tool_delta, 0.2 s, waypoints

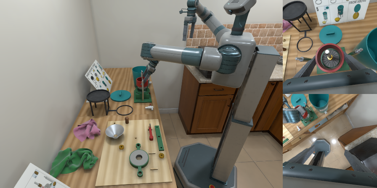R 392 257 1366, 0 100 0, 63 0 78, 128. L 1 606 1253, -50 87 -2, -4 0 100, 107. Base. Camera 771, -1 51 86, 100 1 0

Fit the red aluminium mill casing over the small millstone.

R500500500500500500500 L497500505500500500490 B500500500
